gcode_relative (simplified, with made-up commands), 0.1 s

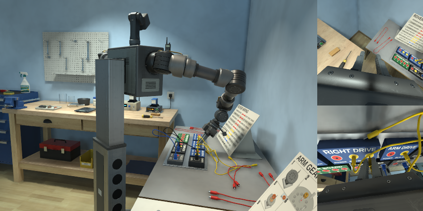R 361 -279 67, -48 32 -82, -57 -82 0, 10. L 473 366 426, 64 -29 -71, -42 -91 0, 32. Base. Camera -670 -1163 513, 61 78 -16, 79 -61 3

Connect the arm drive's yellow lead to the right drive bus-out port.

T1 G91 G1 X0.0 Y-0.2 Z-2.5 A0.0 B0.0 C0.0 S0.0
